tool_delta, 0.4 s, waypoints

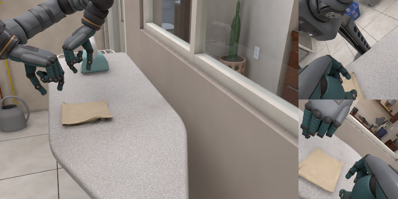R -264 306 722, 15 99 4, 96 -15 24, 15, tips 15 26 124, 16 68 125, 6 44 74, -10 40 66, -22 39 60. L -218 309 888, 11 99 3, 96 -11 25, 14, tips 15 -26 124, 15 -68 126, 6 -44 74, -10 -41 66, -21 -39 60. Camera 1304, -1 43 90, 100 1 0

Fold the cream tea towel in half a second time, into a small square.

done
